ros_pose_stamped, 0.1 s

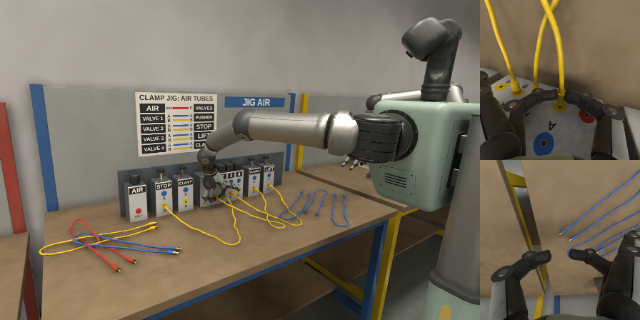R 472 -367 184, 9 -1 -100, 0 100 -1, 24, tips 0 -22 129, 23 100 132, 0 20 130, -23 99 132. L 734 284 40, 16 -33 -93, 4 94 -33, 6, tips 0 14 128, 23 -104 128, 0 -9 130, -23 -103 129. Base. Camera -298 869 527, 80 -54 -25, -55 -83 4
right_pose: {position: {x: 0.4722, y: -0.3675, z: 0.1845}, orientation: {x: -0.002, y: 0.999, z: -0.003, w: 0.043}}
right_gripper: {position: 0.0244}
right_thumb: {thumb_x: 0.0000, thumb_y: -0.0218, thumb_z: 0.1287}
right_index: {index_x: 0.0230, index_y: 0.0997, index_z: 0.1318}
right_middle: {middle_x: 0.0000, middle_y: 0.0203, middle_z: 0.1305}
right_ring: {ring_x: -0.0230, ring_y: 0.0994, ring_z: 0.1320}
left_pose: {position: {x: 0.7341, y: 0.2837, z: 0.0401}, orientation: {x: 0.007, y: 0.982, z: -0.170, w: 0.083}}
left_gripper: {position: 0.0063}
left_thumb: {thumb_x: 0.0000, thumb_y: 0.0145, thumb_z: 0.1281}
left_index: {index_x: 0.0230, index_y: -0.1037, index_z: 0.1279}
left_middle: {middle_x: 0.0000, middle_y: -0.0095, middle_z: 0.1302}
left_ring: {ring_x: -0.0230, ring_y: -0.1029, ring_z: 0.1289}
base: {forward: 0.0000, left: 0.0000, turn_left: 0.000}

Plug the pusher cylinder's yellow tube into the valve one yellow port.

right_pose: {position: {x: 0.4721, y: -0.3677, z: 0.1844}, orientation: {x: -0.002, y: 0.999, z: -0.003, w: 0.044}}
right_gripper: {position: 0.0245}
right_thumb: {thumb_x: 0.0000, thumb_y: -0.0220, thumb_z: 0.1285}
right_index: {index_x: 0.0230, index_y: 0.1032, index_z: 0.1284}
right_middle: {middle_x: 0.0000, middle_y: 0.0202, middle_z: 0.1306}
right_ring: {ring_x: -0.0230, ring_y: 0.1029, ring_z: 0.1279}
left_pose: {position: {x: 0.7366, y: 0.2834, z: 0.0402}, orientation: {x: 0.008, y: 0.982, z: -0.169, w: 0.083}}
left_gripper: {position: 0.0000}
left_thumb: {thumb_x: 0.0000, thumb_y: -0.0033, thumb_z: 0.1152}
left_index: {index_x: 0.0230, index_y: -0.1035, index_z: 0.1281}
left_middle: {middle_x: 0.0000, middle_y: 0.0187, middle_z: 0.1076}
left_ring: {ring_x: -0.0230, ring_y: -0.1047, ring_z: 0.1270}
